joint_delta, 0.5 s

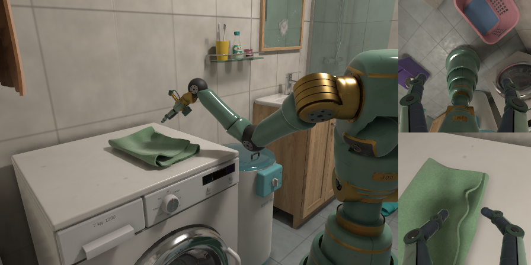R joints -38 21 131 92 31 -86 91, -254 -589 950, -23 -70 -68, -94 34 -2, 37, tips 0 -24 97, 0 24 97. L joints 100 18 -69 101 -82 111 -4, 358 -4 1022, 0 0 -100, 0 -100 0, 83, tips 0 50 96, 0 -49 97. Torso joints 311. Camera 711 -394 1204, -95 -8 -30, -7 100 -3

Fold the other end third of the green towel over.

R518440527561600489607499t500500500i500500500 L501499501499501501500500 T499
